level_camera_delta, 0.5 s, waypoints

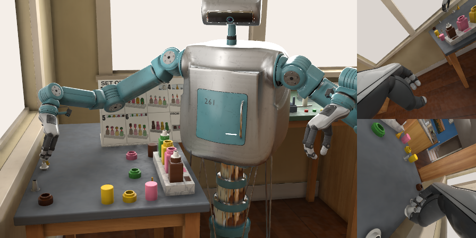R -461 501 1353, -31 94 -16, 47 0 -88, 8, tips 14 32 124, 22 59 126, 4 52 124. L 392 390 1087, 0 100 0, 87 0 50, 31, tips 15 -24 124, 21 -70 125, 4 -70 125. Base. Camera 588, 0 26 96, 100 -1 0

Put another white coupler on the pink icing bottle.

R603459496500464499492t503512496i499488496m500498499 L500500500500500500501t500499500i500499500m500500500 B500500500
